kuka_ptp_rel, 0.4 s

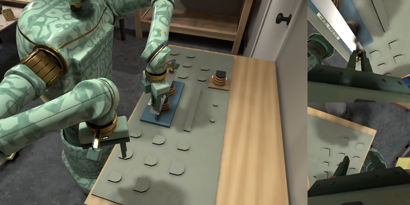R joints 141 81 -111 120 -122 128 -126, 398 -390 162, 0 0 -100, -87 -49 0, 60. L joints 131 -11 -112 81 148 -83 148, 438 -116 106, 0 0 -100, 69 -73 0, 15. Torso joints 237. Base. Camera 613 -673 686, -22 68 -70, 95 31 0

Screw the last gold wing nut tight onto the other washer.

L: PTP_REL {A1 -0.40, A2 -0.06, A3 -0.26, A4 -0.03, A5 -0.43, A6 0.36, A7 -0.13}
L: GRIP(7.1)
